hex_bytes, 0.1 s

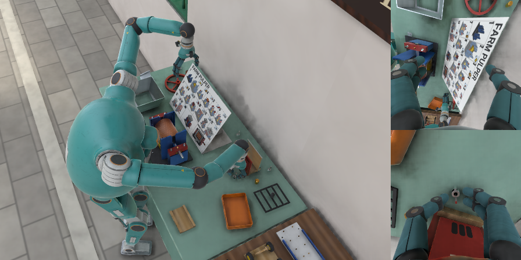R 261 1551 984, 0 100 0, -79 0 61, 26, tips 0 -22 145, 12 21 146, -12 21 147. L 1 1232 1415, 0 100 0, 79 0 61, 116, tips 0 67 145, 12 -66 146, -12 -66 146. Base. Camera 1581, 3 77 63, 100 -4 0

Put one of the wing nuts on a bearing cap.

8007FA843800800800CBD800800800800800800800800800800800800800800800137800800800800800800800800800800800800
